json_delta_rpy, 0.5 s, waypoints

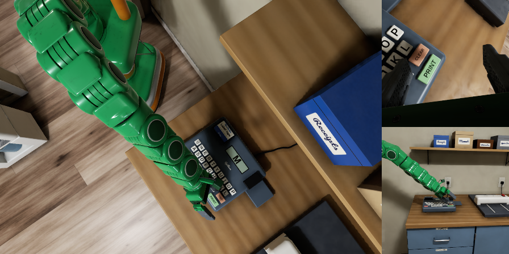R 610 614 109, 49 58 -65, 83 -10 54, 94. Camera 485 514 974, -13 -2 -99, -17 99 0

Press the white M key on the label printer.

{"arm": {"position": {"x": -20.5, "y": -25.7, "z": 70.0}, "rotation": {"roll": 0.0, "pitch": -0.1, "yaw": 0.0}}}
